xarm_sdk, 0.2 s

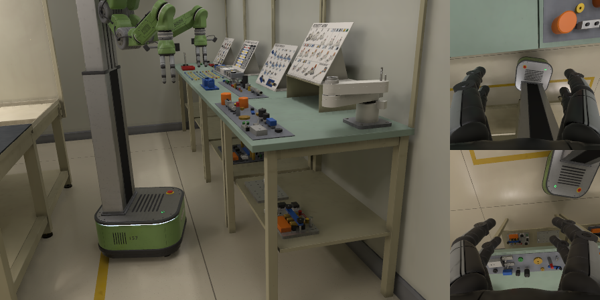R 284 -417 995, -1 0 -100, -16 99 0, 94, tips 18 -57 147, 18 53 147, -18 53 147, -18 -53 147. L 376 159 993, 0 0 -100, 11 -99 0, 126, tips 18 74 147, 18 -74 147, -18 -74 147, -18 74 147. Base. Camera 549 -2036 1196, -3 95 -30, 100 2 -4
right.set_servo_cartesian([284.0, -417.4, 995.0, 179.9, -0.4, -170.6])
right.set_gripper_position(633)
right.move_thumb(18.4, -56.6, 147.0)
right.move_index(18.4, 53.2, 147.0)
right.move_middle(-18.4, 53.2, 147.0)
right.move_ring(-18.4, -53.2, 147.0)
left.set_servo_cartesian([376.3, 159.5, 992.6, 179.8, 0.2, 6.4])
left.set_gripper_position(850)
left.move_thumb(18.4, 74.0, 146.6)
left.move_index(18.4, -74.1, 146.5)
left.move_middle(-18.4, -74.1, 146.5)
left.move_ring(-18.4, 74.0, 146.6)
base.move(0.0, 0.0, 0.0)

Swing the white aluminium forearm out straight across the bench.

right.set_servo_cartesian([284.2, -416.5, 994.8, 179.9, -0.5, -170.5])
right.set_gripper_position(613)
right.move_thumb(18.4, -55.6, 147.0)
right.move_index(18.4, 52.4, 147.1)
right.move_middle(-18.4, 52.4, 147.1)
right.move_ring(-18.4, -52.4, 147.1)
left.set_servo_cartesian([376.3, 159.4, 992.5, 179.7, 0.2, 6.3])
